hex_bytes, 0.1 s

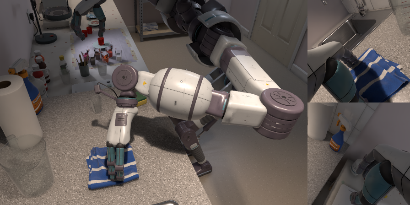R -252 456 1009, 0 100 0, -96 0 -27, 52, tips 21 22 153, 29 94 155, 6 94 154. L -102 657 529, 0 100 -10, 5 10 99, 113, tips 21 7 152, 30 -127 154, 6 -126 155. Camera 832, 1 63 78, 100 -1 0

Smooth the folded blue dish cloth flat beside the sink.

8008008008008008008F78008008008008008008008008007F57ED8008008008000F6800800800800800800800800800
